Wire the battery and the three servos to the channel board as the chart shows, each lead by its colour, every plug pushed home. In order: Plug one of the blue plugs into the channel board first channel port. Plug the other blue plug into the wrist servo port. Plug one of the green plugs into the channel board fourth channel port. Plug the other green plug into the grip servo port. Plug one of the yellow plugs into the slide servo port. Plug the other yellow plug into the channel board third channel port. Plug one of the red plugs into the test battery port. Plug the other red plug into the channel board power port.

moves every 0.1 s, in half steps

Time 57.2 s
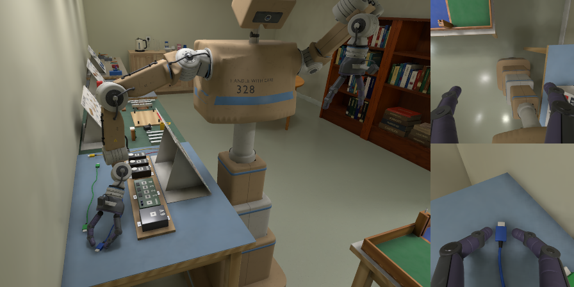C526 R413675420485570431403501522030t500476646i500523647e415570478 L607567470500600500406500465126t500575646i500426647e630497520

R501506503
R501506503
R503504503
hold
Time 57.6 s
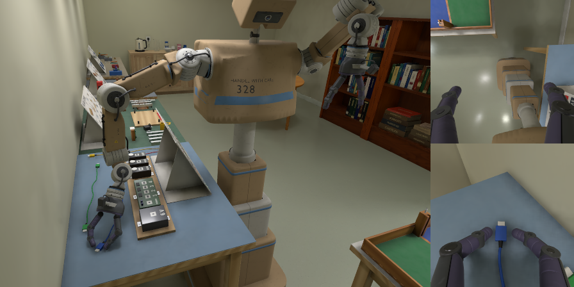C526 R413676419485570430403501523030t500477646i500523646e416571478 L607566470500600500406500465126t500575646i500426647e630497520

hold
R503502503t500504500i500496500
R504502501
hold
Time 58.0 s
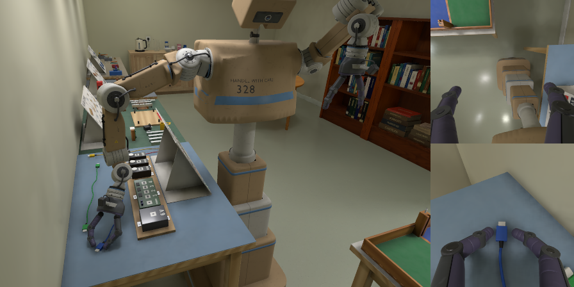C526 R413676419484570430403501523026t500479646i500522646e416571478 L607567470500600500406500465126t500575646i500426647e630497520

Rt500504500i500495500
Rt500504500
Rt500504500i500495500
Rt500505500i500495500
Rt500505500i500495500
Rt500505500i500495500
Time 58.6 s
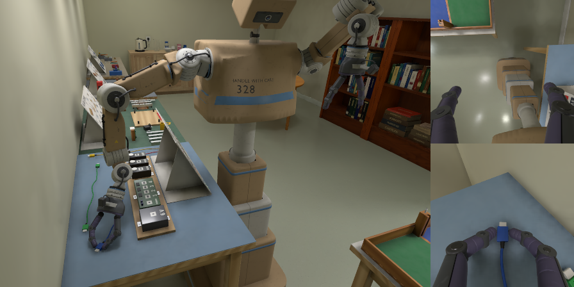C526 R413676419485570430403501523017t500484646i500518647e416571478 L607567470500600500406500465126t500575646i500426647e630497520

R500502504t500505500i500495500
Rt500506500i500499500
Rt500507497i500489496
Rt500514493i500479490
Rt500519490i500470485
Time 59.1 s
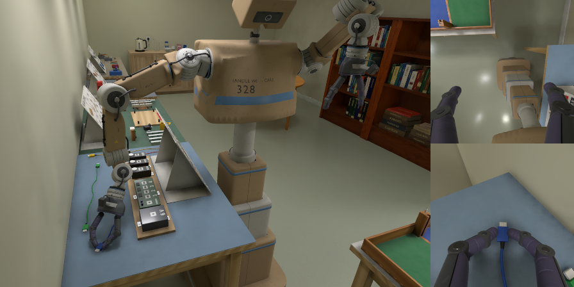C526 R414676419485570430403502522013t500486646i500515646e416571478 L607567470500600500406500465126t500575646i500426647e630497520

Ri500473486
Rt500519491
Ri500474487
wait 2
R498494506t500518492i500476489
R499486508t500517492i500477489
R500474506t500516493i500478490
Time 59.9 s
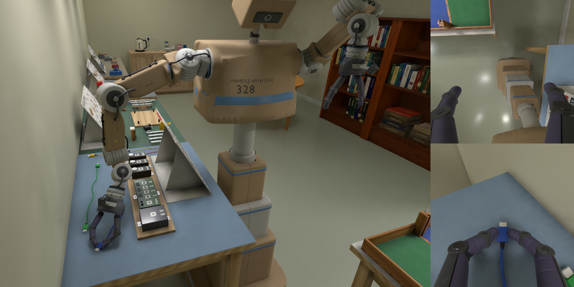C526 R413675420485570431403501522012t500486646i500515646e415570478 L607567470500600500406500465126t500575646i500426647e630497520

R501466507t500511495i500485494
R501474507t500506497i500491497
hold
Rt500507498i500491497
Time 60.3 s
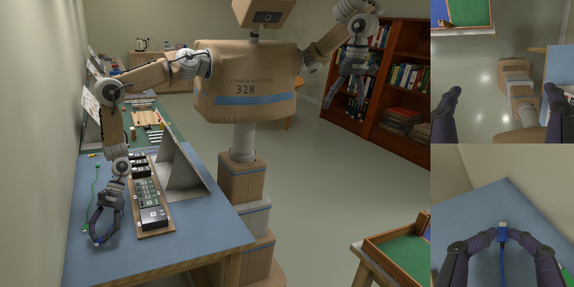C526 R413671420485570431403501522013t500485646i500515646e413566480 L607566470500600500406500465126t500575646i500426647e630497520

hold
hold
R505488509508510497500
R509476514517522494500
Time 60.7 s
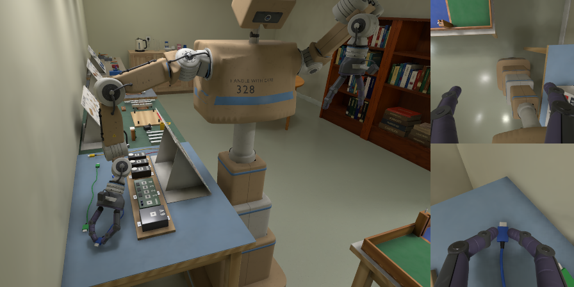C526 R413671421484572432403501524013t500486646i500516646e413565480 L607567470500600500406500465126t500575646i500426647e630497520

R512470518522528494500i500490497
R514470519525526493500t500509496i500488495
R512474518525526491500t500510495i500485494
R508476518523526490500t500512495i500483493
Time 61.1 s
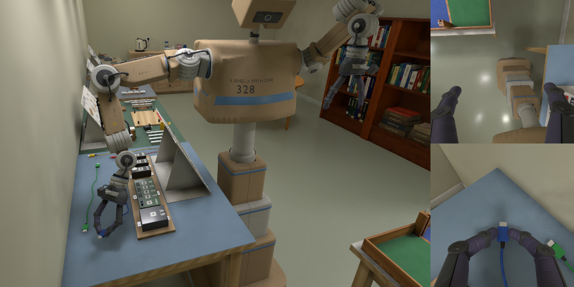C526 R416666424477582448409501542013t500486646i500516646e410558483 L607567470500600500406500465126t500575646i500426647e630497520

R510478517524528488500t500513494i500481492
R510482517524528488500t500514494i500479491
R512484520523526486500
R508488523523526486500
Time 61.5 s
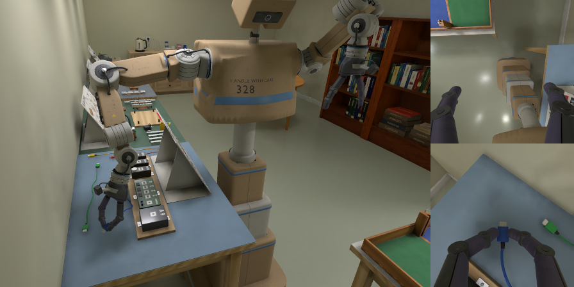C526 R418663428477591466419502558012t500487646i500515646e410556482 L607567470500600500406500465126t500575646i500426647e630497520

R507492525523526486500i500480491
R507494525522526483500
R507494525521524480500
R507494525521524480500t500509496i500486494
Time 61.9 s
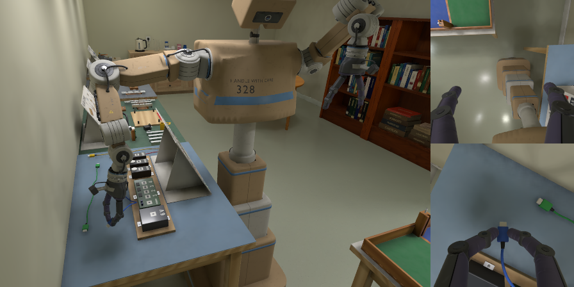C526 R419662433485597483430501572012t500487646i500515646e411555480 L607567470500600500406500465126t500575646i500426647e630497520

R507496525519524480500t500506498i500491497
R507496525517524479500
R507494526518524477500
R507494526518522477500
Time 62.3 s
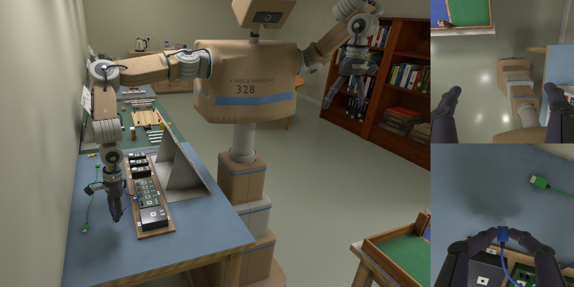C526 R421662438498600497444501583013t500486646i500516646e411555480 L607566470500600500406500465126t500575646i500426647e630497520

R507494525516524476500
R507496525514524475500
R507498525512524475500
R507498525512522475500
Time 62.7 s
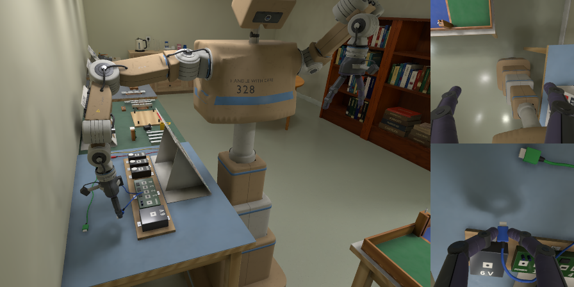C526 R422662442516599507458501591013t500486646i500516646e411555480 L607566470500600500406500465126t500575646i500426647e630497520

R508498523510522474500
R508500523509524473500
R508500523508524475500
R508502523508524475500
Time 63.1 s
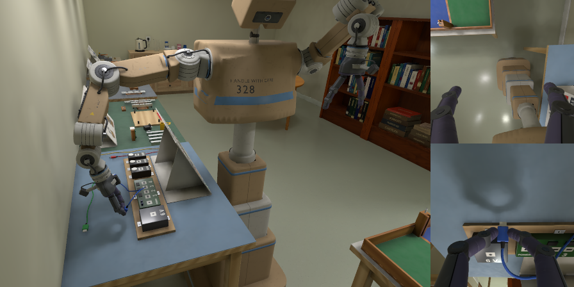C526 R424662446535593509474500597013t500486646i500516646e411556481 L607566470500600500406500465126t500575646i500426647e630497520

R511506522506524474500
R512510520505524472500t500507497i500490496
R512512518502524473500t500509496i500488495
R510514517500524472500t500510496i500486495
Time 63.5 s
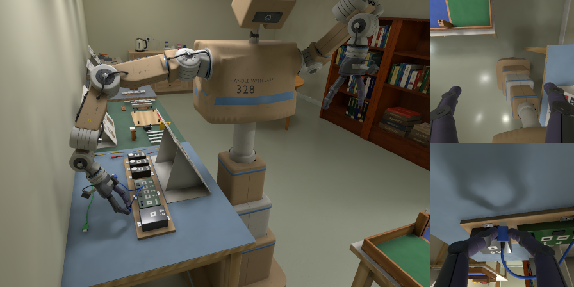C526 R427665450553585505491500600013t500486646i500516646e410559482 L607567470500600500406500465126t500575646i500426647e630497520

R510516519500524472500t500511495i500484493
R511516522500524474500t500512495i500482493
R512512520498520478500t500514494i500480491
R510506517498516484500
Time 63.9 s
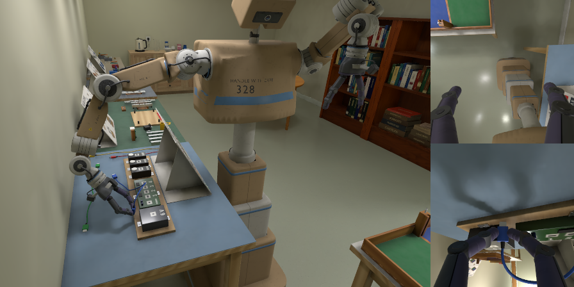C526 R429668453567574496506499600012t500487646i500515646e410566485 L607566470500600500406500465126t500575646i500426647e630497520

R509502510497510490500
R505498504t500511495i500483493
Rt500507497i500489496
Rt500505498i500491497
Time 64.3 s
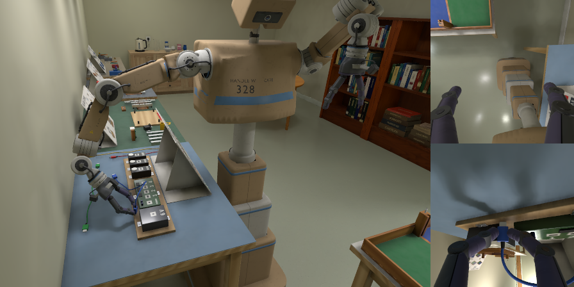C526 R430669454570571493510500599012t500486646i500515646e410568487 L607567470500600500406500465126t500575646i500426647e630497520

Ri500492497
R504494500t500505498i500494498
R509492499t500504499
R512492498i500495499
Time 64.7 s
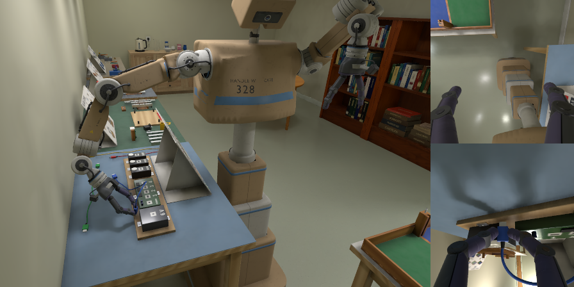C526 R430668453570571493511500599013t500486646i500516646e410568487 L607567470500600500406500465126t500575646i500426647e630497520

R513494501t500503499
R510496502i500496499
R509496504i500495498
R507494503
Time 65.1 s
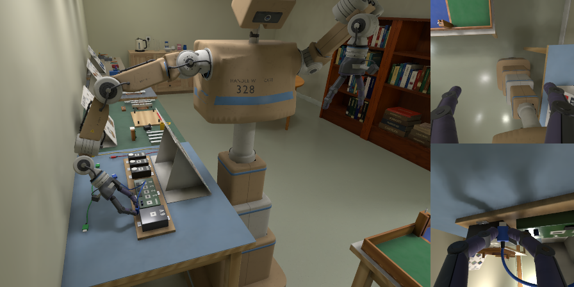C526 R432668453570571493511500599014t500486646i500516647e410567486 L607567470500600500406500465126t500575646i500426647e630497520

R510494502
hold
Rt500505498i500494498
Rt500504499i500495499
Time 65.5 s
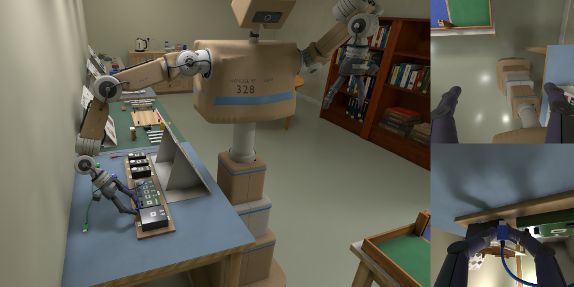C526 R433668453570571493510500599013t500486646i500516646e410566486 L607567470500600500406500465126t500575646i500426647e630497520

Rt500503499
hold
hold
hold
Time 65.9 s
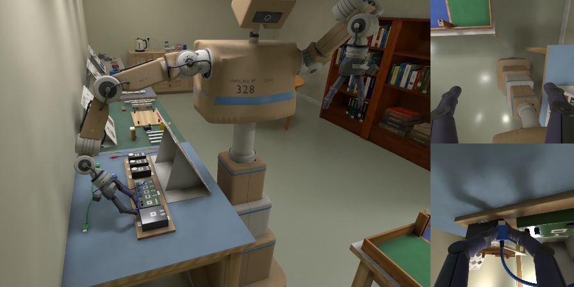C526 R433668453570571493510500599011t500487646i500515646e410566486 L607567470500600500406500465126t500575646i500426647e630497520

hold
hold
hold
hold
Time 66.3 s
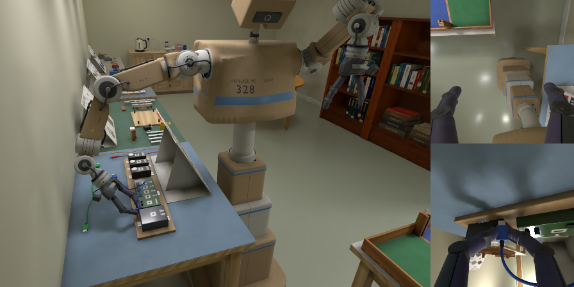C526 R433668453570571493510500599011t500487646i500515646e410566486 L607567470500600500406500465126t500575646i500426647e630497520

hold
hold
hold
hold
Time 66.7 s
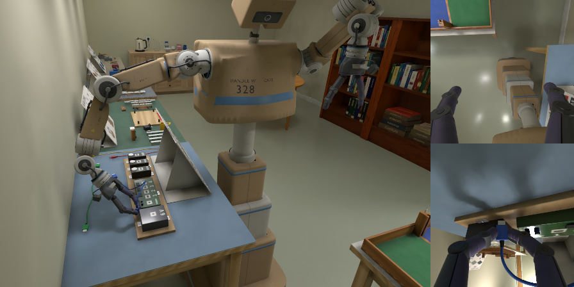C526 R433668453570571493510500599011t500487646i500515646e410566486 L607567470500600500406500465126t500575646i500426647e630497520

hold
hold
hold
hold
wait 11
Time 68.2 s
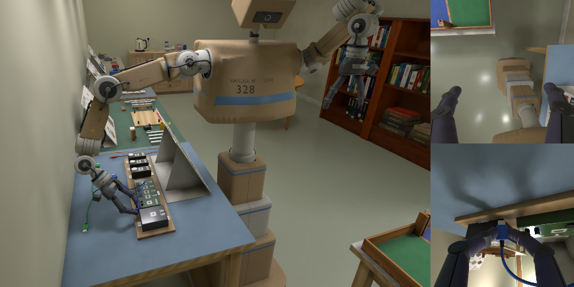C526 R433668453570571493510500599011t500487646i500515646e410566486 L607567470500600500406500465126t500575646i500426647e630497520

hold
hold
hold
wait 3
R500496504t500504499i500493498
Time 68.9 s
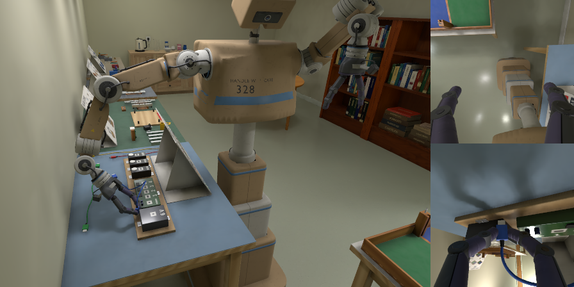C526 R433668453570571493510500599011t500487646i500515646e410566486 L607567470500600500406500465126t500575646i500426647e630497520

R499496504t500507498i500489496
R497498503t500508497i500487495
R497498503t500509497
R495494502i500487495
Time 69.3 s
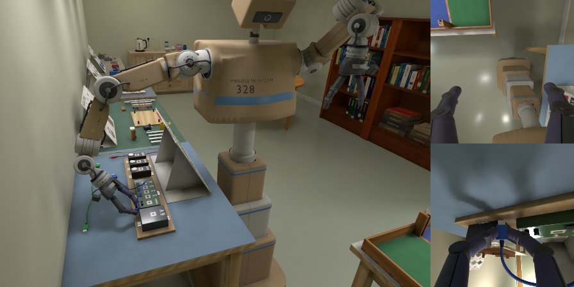C526 R432668453570571493510500599010t500487646i500514646e410567486 L607567470500600500406500465126t500575646i500426647e630497520

R490488503
R487480506
R488476508
R493480506
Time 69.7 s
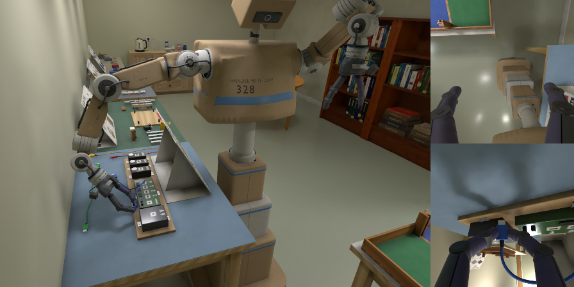C526 R430665454570571493511500599010t500488646i500514646e409564487 L607567470500600500406500465126t500575646i500426647e630497520

hold
hold
hold
R498490506t500507497i500489495
R497486507t500506497i500490496
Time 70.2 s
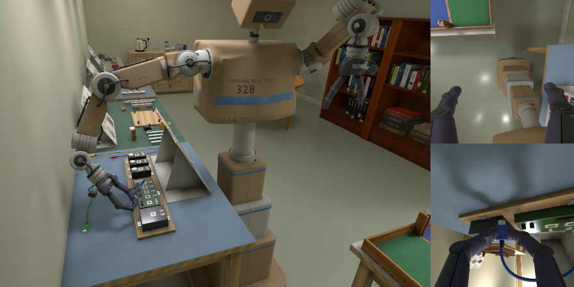C526 R429664454570571493510500599010t500488646i500514646e409563487 L607567470500600500406500465126t500575646i500426647e630497520

R497488507t500505498i500491497
R500492504i500492497
hold
Rt500505498i500493497
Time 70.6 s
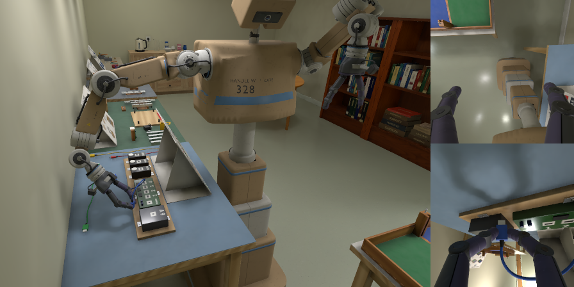C526 R429662454570571493511500599010t500487646i500514646e408562488 L607567470500600500406500465126t500575646i500426647e630497520

R500496504500498500500t500506498i500491497
R501490520502488501500i500490496
R502484538502476501500
R506482545504470501500t500507497i500489496
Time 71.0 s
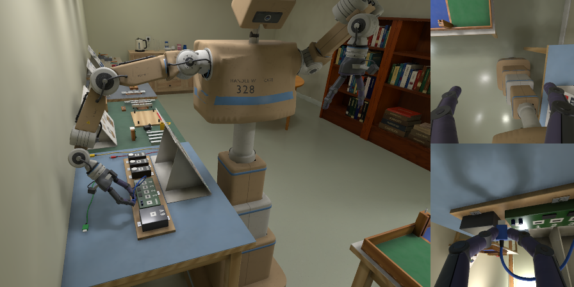C526 R429661459570572501500499600010t500487646i500514646e408560487 L607567470500600500406500465126t500575646i500426647e630497520

R509486547504470501500t500509496i500487495
R517492550504470501500t500511496i500485494
R520500551504470501500t500512495i500482493
R527506550504470501500t500513494i500480491
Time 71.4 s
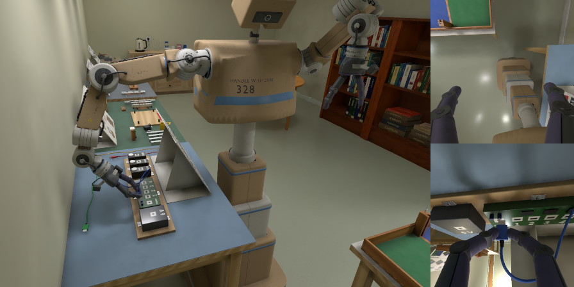C526 R432660469567572516480497598009t500488646i500514646e408557487 L607567470500600500406500465126t500575646i500426647e630497520

R533510548504472501500t500514494i500478490
R531510540503478503500t500512495i500481492
R524506531501484503500t500510496i500484493
R516502519500490500500t500506498i500490497
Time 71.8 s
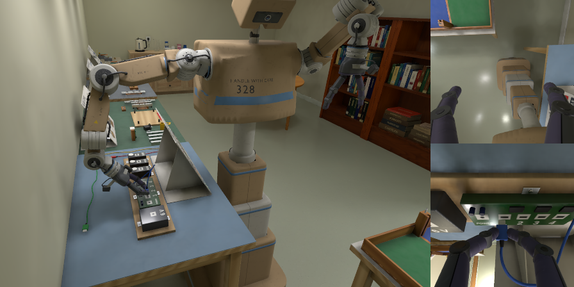C526 R438663476563573526466495594009t500488646i500514646e408558486 L607567470500600500406500465126t500575646i500426647e630497520

Ri500490496
hold
hold
hold
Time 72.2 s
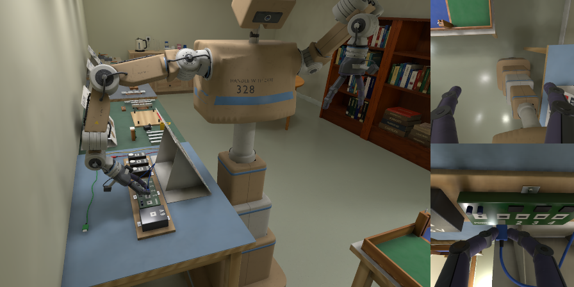C526 R438663476564572527465495594010t500487646i500514646e409558485 L607567470500600500406500465126t500575646i500426647e630497520

hold
hold
hold
hold
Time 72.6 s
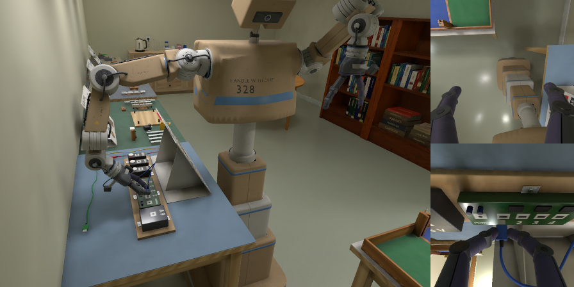C526 R438663476564572527465495594010t500487646i500514646e409558485 L607567470500600500406500465126t500575646i500426647e630497520

hold
hold
hold
hold
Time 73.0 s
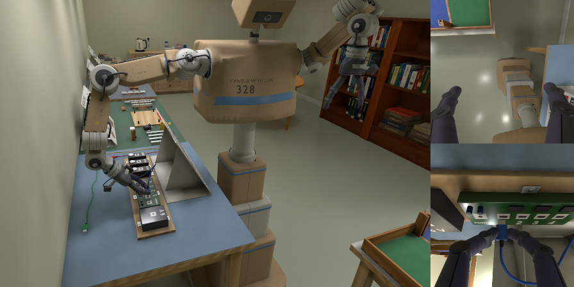C526 R438663476564572527465495594010t500487646i500514646e409558485 L607567470500600500406500465126t500575646i500426647e630497520

hold
hold
hold
hold
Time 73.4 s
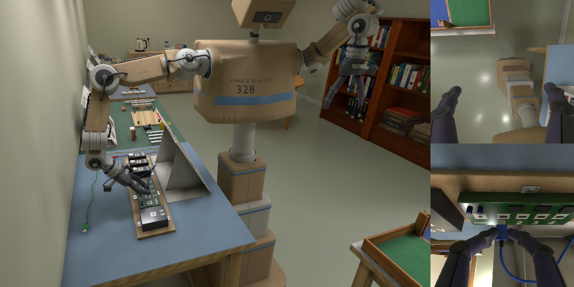C526 R438663476564572527465495594010t500487646i500514646e409558485 L607567470500600500406500465126t500575646i500426647e630497520

hold
R500500504
R498502506497500501500
R497504507
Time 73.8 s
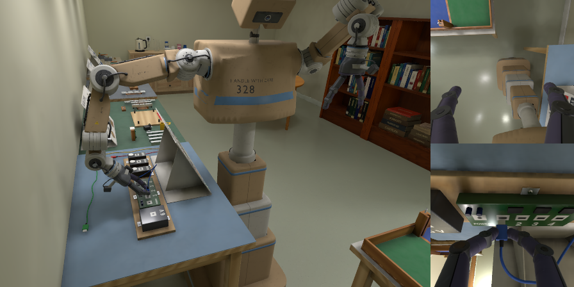C526 R438663477563573526465496594010t500487646i500514646e409559485 L607567470500600500406500465126t500575646i500426647e630497520

R497504507
R500502506498500499500
hold
hold
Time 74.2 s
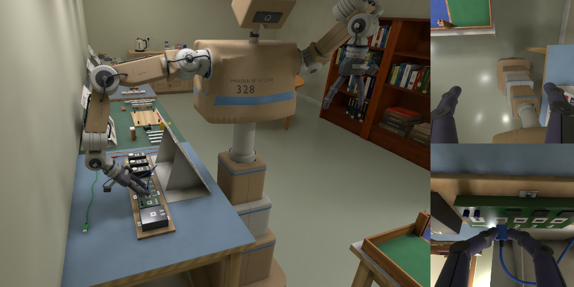C526 R437664477564573526465497594010t500487646i500514646e409559486 L607567470500600500406500465126t500575646i500426647e630497520

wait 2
R502498501
hold
R504500501
R502500501
R502502501
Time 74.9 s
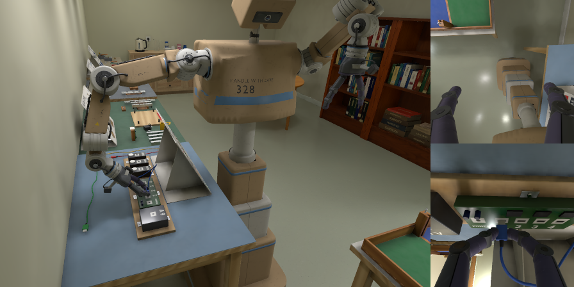C526 R438665477564573526465497594010t500487646i500514646e409559485 L607567470500600500406500465126t500575646i500426647e630497520

Rt500507497i500491497
hold
Rt500509496i500489496
Rt500510495i500486494
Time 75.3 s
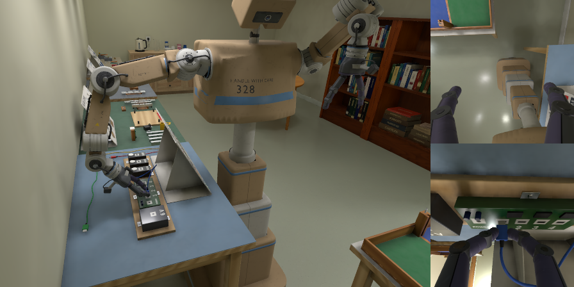C526 R438665477564573526465497594010t500488646i500514646e409560485 L607567470500600500406500465126t500575646i500426647e630497520

Rt500512494i500483492
Rt500513494i500480491
Rt500511495i500483493
R502498505t500506497i500489496
